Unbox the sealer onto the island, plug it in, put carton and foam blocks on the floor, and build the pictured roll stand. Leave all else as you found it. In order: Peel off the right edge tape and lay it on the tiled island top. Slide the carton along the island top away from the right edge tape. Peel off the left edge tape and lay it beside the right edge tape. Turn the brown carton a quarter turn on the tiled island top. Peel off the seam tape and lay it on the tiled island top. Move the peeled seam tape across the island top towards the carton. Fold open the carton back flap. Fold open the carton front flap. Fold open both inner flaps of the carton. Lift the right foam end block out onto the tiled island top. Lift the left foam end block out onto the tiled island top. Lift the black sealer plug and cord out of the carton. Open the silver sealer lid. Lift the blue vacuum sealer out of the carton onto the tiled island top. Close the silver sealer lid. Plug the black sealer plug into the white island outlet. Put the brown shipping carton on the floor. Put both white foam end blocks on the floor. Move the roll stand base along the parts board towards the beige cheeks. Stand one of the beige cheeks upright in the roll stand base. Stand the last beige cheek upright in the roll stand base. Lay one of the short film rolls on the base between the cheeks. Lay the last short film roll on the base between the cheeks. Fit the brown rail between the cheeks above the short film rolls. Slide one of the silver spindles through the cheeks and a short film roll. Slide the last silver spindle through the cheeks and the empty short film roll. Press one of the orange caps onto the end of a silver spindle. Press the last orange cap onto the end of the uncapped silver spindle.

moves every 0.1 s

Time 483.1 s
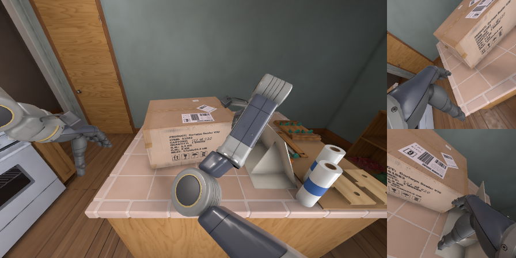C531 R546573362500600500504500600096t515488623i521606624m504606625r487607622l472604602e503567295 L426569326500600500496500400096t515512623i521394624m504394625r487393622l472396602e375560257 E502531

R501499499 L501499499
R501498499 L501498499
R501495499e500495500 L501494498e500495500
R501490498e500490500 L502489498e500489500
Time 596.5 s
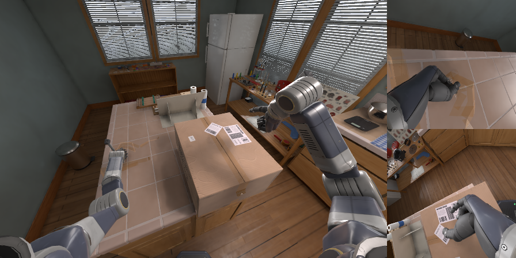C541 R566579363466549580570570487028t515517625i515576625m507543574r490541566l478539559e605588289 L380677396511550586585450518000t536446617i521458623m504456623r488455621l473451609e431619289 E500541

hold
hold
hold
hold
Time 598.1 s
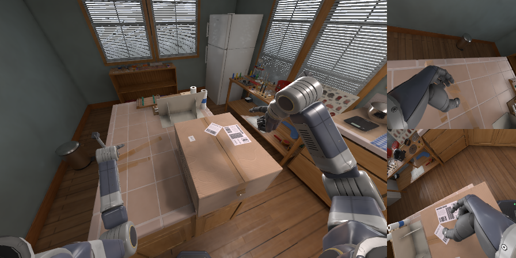C541 R566579363466549580570570487028t515517625i515576625m507543574r490541566l478539559e605588289 L393641373510550586585450519040t515481625i521425625m504426625r488425622l472423609e442633268 E500541

L517455480
L516455480
L515457481
L512464484
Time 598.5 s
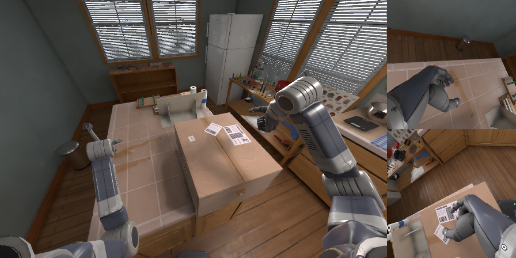C541 R566579363466549580570570487028t515517625i515576625m507543574r490541566l478539559e605588289 L400624365511549586585450518040t515481625i521425625m504426625r488425622l473423609e443633268 E500541

L509473488
L505485494
L501495498
hold
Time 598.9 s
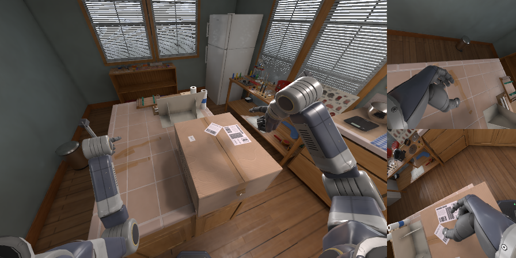C541 R566579363466549580570570487028t515517625i515576625m507543574r490541566l478539559e605588289 L403617362511550586585450518040t515481625i521425625m504426625r488425622l473423609e443632270 E500541

hold
hold
hold
L499500498
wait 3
Lt504498500i500496501m500499500
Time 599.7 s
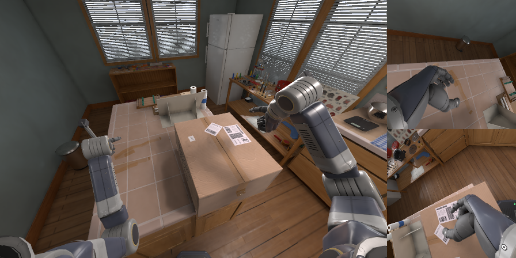C541 R566579363466549580570570487028t515517625i515576625m507543574r490541566l478539559e605588289 L402617362511549586585450518040t515481625i521425625m504426625r488425622l473423609e443632270 E500541

Lt529483498i501483500m500487503r500495501l500499500
Lt549463485i503459492m500462501r498475501l497492499
Lt546445468i504444478m500441490r497456494l493479495
Lt517438457i504457477m501444479r496445480l490467485
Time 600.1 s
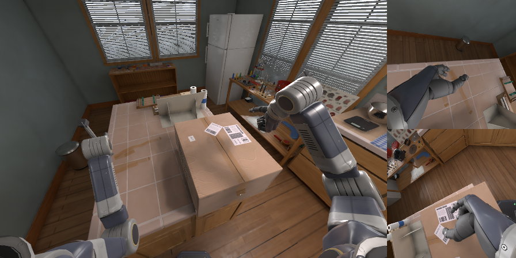C541 R566579363466549580570570487028t515517625i515576625m507543574r490541566l478539559e605588289 L402617362511549586585450518047t566445610i524382617m504385626r486398622l469413608e443632270 E500541

Lt490450463m501468483r497459477l492467480
Lt486474481i501493493m501488491r499482487l496480486
Lt491491494i501494494m500491491r499491492l498492493
Lt495497499l499495495
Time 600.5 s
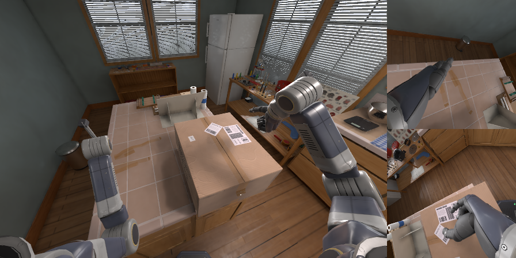C541 R566579363466549580570570487028t515517625i515576625m507543574r490541566l478539559e605588289 L402617362511549586585450518029t559398575i527358598m504349605r483356599l461381589e443632270 E500541

Rt504502500i500505500m500500501 Ll499496496
Rt528515498i501522498m499499515r500499507l501500501 Lt497499500r500500499
Rt549537486i505541490m497529545r499507532l500501516 Lt501500500
Rt547556469i508552478m497582543r494547553l492522540 Lt499500500
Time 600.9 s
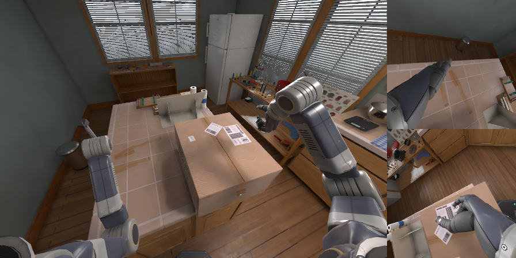C541 R566579363465549580570570487027t557541618i518610620m504557612r489542590l479538571e605588289 L402617362511549586585450518030t557397574i527357597m504347602r483358601l460377585e443632270 E500541

Rt519564457i508539478m499600511r494592531l482564536 Lt499500500r500501500
Rt492552463i507520486m501572484r494589499l481575510 Lr500501500
Rt485529480i504509492r497550481l488557484 Lt499500500r500496495
Rt491510493i502505494m500510491l498524484 Lt499499500
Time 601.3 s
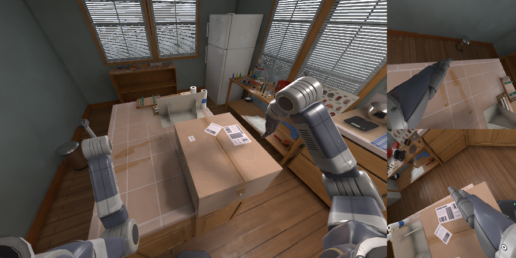C541 R566579363466549580570570487028t562600575i526640601m504647609r483637606l459614593e605588289 L402617362511549586585450518030t556396574i527357597m504347602r483360604l460377585e443632270 E500541

Rt493503499m500507493r499508492 Lt501500500
R502501499500496501500t496502500m500505495r499506494l501503497 L506498497500501499500
R507506501499488503500 L517495494499504497500t501500500r500501500
R513510502498481504500 L531492491498507495500t499500500r499497496
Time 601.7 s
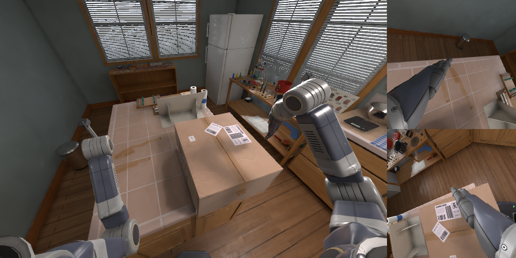C541 R568581363454548575569572495029t556604574i526643596m504653602r482644598l460623585e607590286 L408616360516550585584447516030t557396574i527357597m504347602r483360603l460377585e444632270 E500541

R516511502498477505500i500500501l500500499 L542490488498510493500t499500500
R516511503498476505500 L548489487498512492500t497499500
R515512504498476505500e505506488 L549489487498512492500t500499500
R513512504499476505500e504502492 L549489488498512492500t499500500r500497496
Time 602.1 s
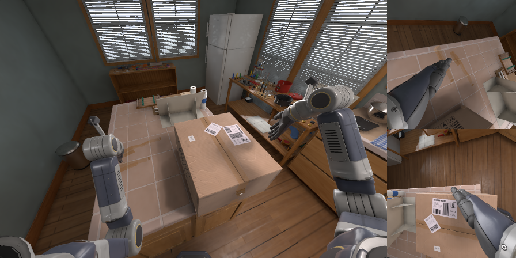C541 R574587365427546551560578517029t556604574i526643597m504654602r482645598l460623585e609595279 L430611355535550579579438503030t556396574i527357597m504347602r482358601l460377585e445632270 E500541

R513512504499476505500e502499498 L548489488497513491500t501500500
R513512504498476505500i500500499l500500501 L548489487497513491500t494498500r500501500
R512512504498476504500 L549489487498512491500t499499500r500497496
R510511504499479504500 L544490489498511492500t496499500
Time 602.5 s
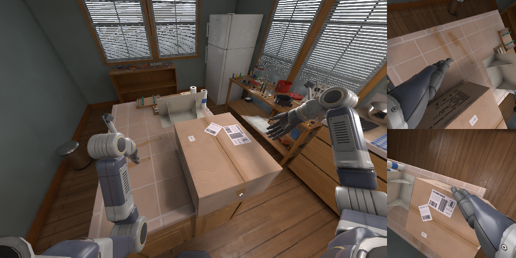C541 R579592366410540520544583534029t556604575i526643597m504654602r482645598l460623585e609593280 L452606349555546569569428493029t555396574i527357597m504347602r483359603l460377585e449631273 E500541

R508508503499484503500 L533493491498509494500t495498500
R506506502499487502500l500500499 L525494493499507495500t495498500e497498505
R504506501499487501500i500500501 L524493493500507496500t501500500e480497506
R505507502499486502500l500500499 L530492492499508495500t506502500e468495509
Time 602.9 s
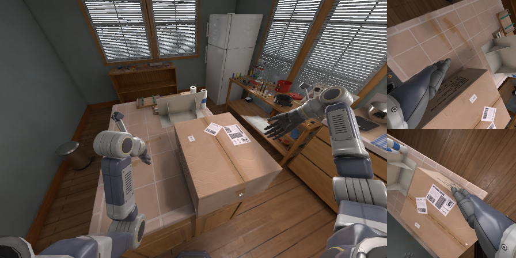C541 R582595366407536499532585541030t556604575i526643597m504654602r482645598l460623585e608589285 L466603346566543561563424486029t554395574i527357597m504347602r483358601l460377585e446630276 E500541

R507508503498484503500 L540492489498510492500t504502500e475492512
R505506502499487502500 L546492488497512491500e493493512
R502503500500494501500 L549490488498512492500t499500500e507493512
Ri500500499 L544490489498511493500
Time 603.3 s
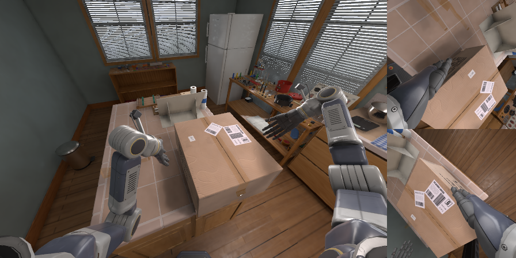C541 R584598367407533484523587544029t556604575i526643597m504654602r482645598l460623585e606582290 L487599340580537548551416480030t556396574i527357597m504347602r483358601l460377585e442627280 E500541

L534492490498509494500
L520495493499506496500
L506498497500502498500
L499499499
